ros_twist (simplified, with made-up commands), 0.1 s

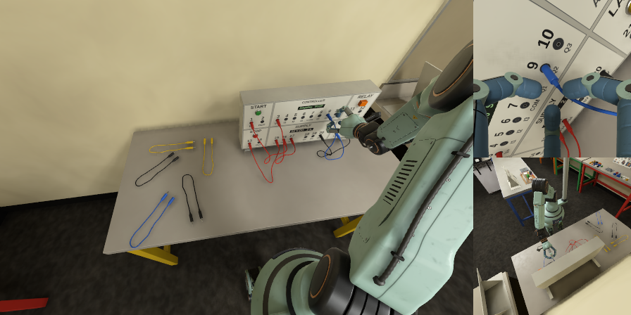R 554 -316 225, 88 -4 -47, -47 4 -88, 24, tips 0 -20 132, 18 10 132, -17 10 133. Base. Head -9 54. Camera 40 199 762, 58 -9 -81, -15 -99 0

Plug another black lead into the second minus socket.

twist: {linear: {x: -0.171, y: 0.009, z: 0.097}, angular: {x: 0.01, y: 0.04, z: -0.12}}
gripper: {position: 0.024}
thumb: {thumb_x: 0.000, thumb_y: 0.000, thumb_z: 0.000}
index: {index_x: 0.000, index_y: 0.000, index_z: 0.000}
middle: {middle_x: 0.000, middle_y: 0.000, middle_z: 0.000}
cmd_vel: {linear: {x: 0.000, y: 0.000}, angular: {z: 0.00}}
head: {pan: 0.00, tilt: 0.00}
